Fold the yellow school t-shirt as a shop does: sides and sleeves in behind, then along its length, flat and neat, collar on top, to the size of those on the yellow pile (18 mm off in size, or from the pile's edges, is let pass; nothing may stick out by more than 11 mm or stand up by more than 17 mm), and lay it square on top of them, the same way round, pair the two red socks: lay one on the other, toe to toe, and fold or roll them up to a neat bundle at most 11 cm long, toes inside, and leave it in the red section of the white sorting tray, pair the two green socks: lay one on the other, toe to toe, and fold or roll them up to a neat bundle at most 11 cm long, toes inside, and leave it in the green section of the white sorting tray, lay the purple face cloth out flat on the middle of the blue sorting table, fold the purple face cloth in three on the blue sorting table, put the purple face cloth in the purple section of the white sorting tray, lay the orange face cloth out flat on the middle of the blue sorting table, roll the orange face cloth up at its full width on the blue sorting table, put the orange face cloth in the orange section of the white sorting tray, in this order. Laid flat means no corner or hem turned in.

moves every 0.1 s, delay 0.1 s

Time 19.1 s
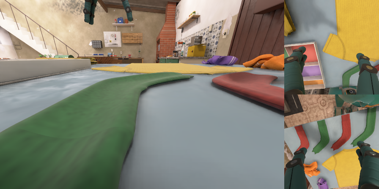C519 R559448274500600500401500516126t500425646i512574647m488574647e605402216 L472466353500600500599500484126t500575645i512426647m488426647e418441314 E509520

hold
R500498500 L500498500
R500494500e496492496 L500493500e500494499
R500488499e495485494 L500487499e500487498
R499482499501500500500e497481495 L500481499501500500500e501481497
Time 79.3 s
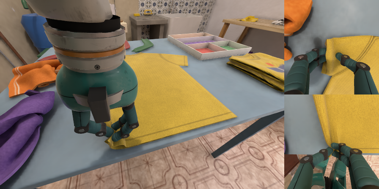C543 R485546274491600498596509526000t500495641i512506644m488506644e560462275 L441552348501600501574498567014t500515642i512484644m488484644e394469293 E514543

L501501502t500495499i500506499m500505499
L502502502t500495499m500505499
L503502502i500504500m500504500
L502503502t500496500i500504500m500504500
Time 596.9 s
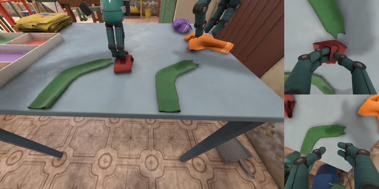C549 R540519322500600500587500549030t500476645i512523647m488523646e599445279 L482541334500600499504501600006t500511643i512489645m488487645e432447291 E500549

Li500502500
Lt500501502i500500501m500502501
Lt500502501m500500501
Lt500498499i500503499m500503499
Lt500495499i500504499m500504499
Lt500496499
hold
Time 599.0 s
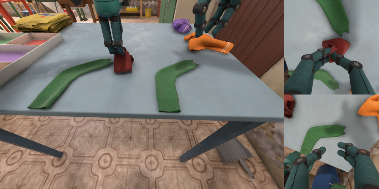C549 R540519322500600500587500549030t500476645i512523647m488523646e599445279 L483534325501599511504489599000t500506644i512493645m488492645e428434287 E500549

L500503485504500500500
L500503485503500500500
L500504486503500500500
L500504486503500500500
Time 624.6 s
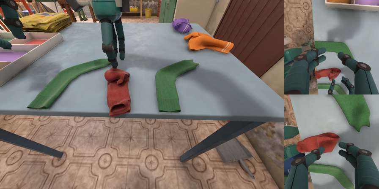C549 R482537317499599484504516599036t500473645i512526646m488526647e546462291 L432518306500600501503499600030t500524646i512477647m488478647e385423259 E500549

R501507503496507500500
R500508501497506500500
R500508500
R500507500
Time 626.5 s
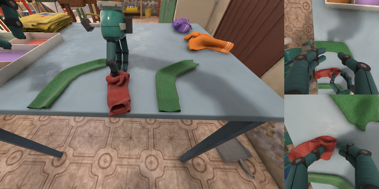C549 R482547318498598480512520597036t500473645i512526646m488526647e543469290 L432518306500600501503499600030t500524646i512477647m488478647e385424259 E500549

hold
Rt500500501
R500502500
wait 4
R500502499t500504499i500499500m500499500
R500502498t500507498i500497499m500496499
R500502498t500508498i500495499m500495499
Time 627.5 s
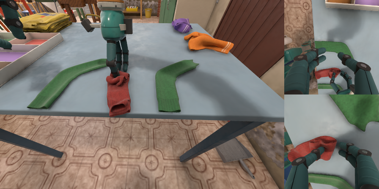C549 R482547318498598480512520597034t500474646i512526646m488525646e543469290 L432518306500600501503499600030t500524646i512477647m488478647e385424260 E500549

R500501498t500507498i500495499m500495499
hold
R500501499t500505499i500496500m500496500
R500501498t500505499
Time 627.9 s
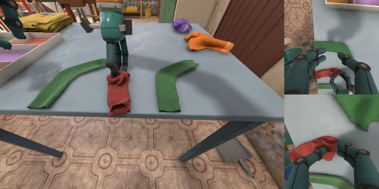C549 R482547317498598480512520597023t500480644i512521645m488520645e544469290 L432518306500600501503499600030t500524646i512477647m488478647e385423260 E500549

R500502498i500497500m500497500
R500502499t500504500i500497500m500497500
R500501499t500504500
R500501498i500497500m500497500
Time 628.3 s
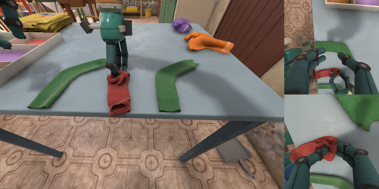C549 R482547316498598480512520597016t500484644i512517645m488517645e544469290 L432518306500600501503499600030t500524646i512477647m488478647e385423259 E500549

R500502498t500504499m500497499
R500502498t500504499i500497499m500497499
Ri500497499
R500502499m500498500
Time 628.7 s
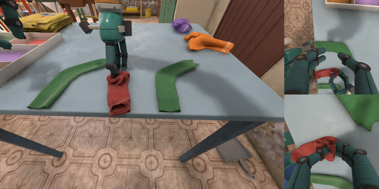C549 R482547315498598480512520597011t500487643i512515645m488514645e544469290 L432518306500600501503499600030t500524646i512477647m488478647e385424260 E500549

R500502498t500503500
hold
Ri500497500m500498500
Rt500502500
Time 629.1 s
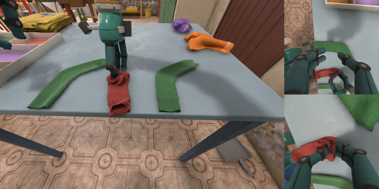C549 R481547314498598480512520597007t500489643i512514645m488513645e545469290 L432518306500600501503499600030t500524646i512477647m488478647e385424260 E500549

hold
Rt500503499i500497499m500497499
R500501500
Ri500497499
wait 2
R500499502
R500498504
R500496506
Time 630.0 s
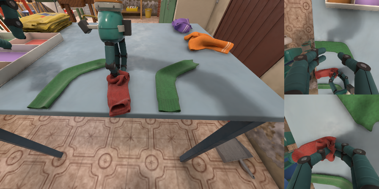C549 R481546315498598480512520597006t500489643i512513645m488512645e544469290 L432518306500600501503499600030t500524646i512477647m488478647e385424260 E500549

R500495508
R499494510
R499496510
R499496511i500498500
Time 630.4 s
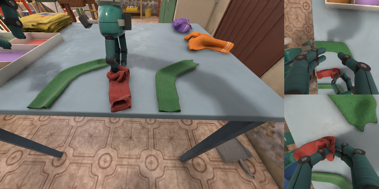C549 R481544319498598480512520597006t500489643i512513645m488512645e542468289 L432518306500600501503499600030t500524646i512477647m488478647e385423259 E500549

R500497511
R500495508502499500500t500503500
R500493504504497500500i500498499
R501491501506495501500i500497499m500497499
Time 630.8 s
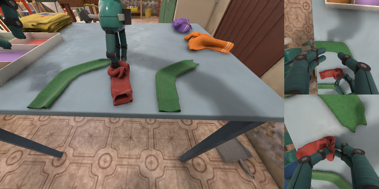C549 R481542322498599483510517598005t500490644i512512645m488512645e541467289 L432518306500600501503499600030t500524646i512477647m488478647e385423259 E500549

R500490499507494501500t500503499
R500490498508494501500
R500492496507494501500t500504499m500497500
R500494493506495500500
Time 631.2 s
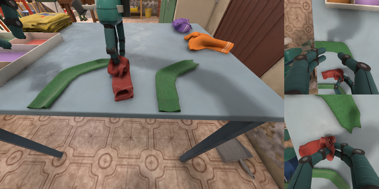C549 R481538322498600494501506600004t500490644i512512645m488512645e546462291 L432518306500600501503499600030t500524646i512477647m488478647e385423259 E500549

R500494490506495500500i500497499m500496499
R499495488506495500500i500496499
R500496488505495501500t500504498
R500497488505496501500m500496499
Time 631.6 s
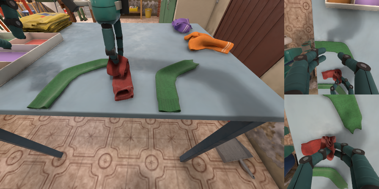C549 R481536318498600501495498600004t500491644i512512645m488511646e549458291 L432518306500600501503499600030t500524646i512477647m488478647e385423259 E500549

R501498490504496500500
R502499490504496500500
R502499489504497501500
R502499488504497501500
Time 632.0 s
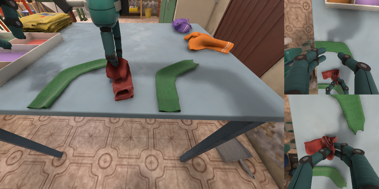C549 R482535313496600509489491599003t500491644i512512646m488511646e553455291 L432518306500600501503499600030t500524646i512477647m488478647e385423259 E500549

R502500488504496500500
R501501488504496500500
R501502488504497500500
R502502488504497500500
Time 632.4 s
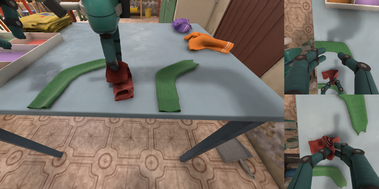C549 R482536308496599515484485597003t500491644i512512646m488511646e555453291 L432518306500600501503499600030t500524646i512477647m488478647e385423259 E500549

R502503489504497501500
R501504490503497501500
R501505490503497500500
R501506490504497500500
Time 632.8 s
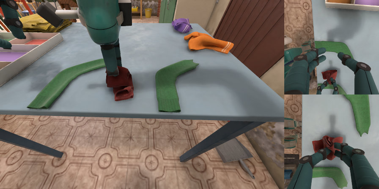C549 R483537303494598520479479596003t500491644i512512646m488511646e556452291 L432518306500600501503499600030t500524646i512477647m488478647e385423259 E500549

R500505491504497500500
R501506492503497500500
R501507493503497500500e498499500
R500507494503497500500
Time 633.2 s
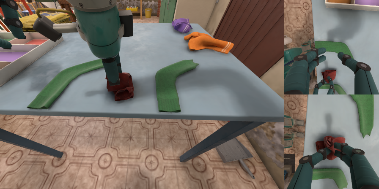C549 R483539300493597524476475594003t500491644i512512646m488511646e555453291 L432518306500600501503499600030t500524646i512477647m488478647e385423259 E500549

R499506494503498501500
R500505495
R500504497501499500500
R500502499
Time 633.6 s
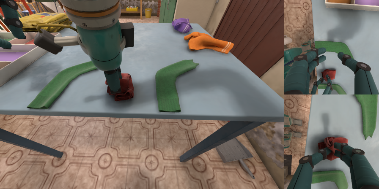C549 R483542298492596528473471592003t500491644i512512646m488511646e554453291 L432518306500600501503499600030t500524646i512477647m488478647e385423259 E500549

hold
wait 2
R501500500
R501500499
R502500498
